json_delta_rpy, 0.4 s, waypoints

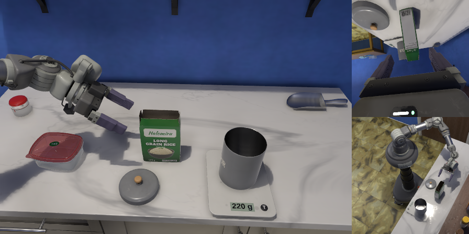R 424 306 166, 58 -58 -57, 71 71 0, 94. Camera 154 -195 628, 52 56 -65, 74 -68 0

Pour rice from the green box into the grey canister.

{"arm": {"position": {"x": 45.0, "y": -39.5, "z": -42.9}, "rotation": {"roll": 0.0, "pitch": 0.0, "yaw": 0.1}}}
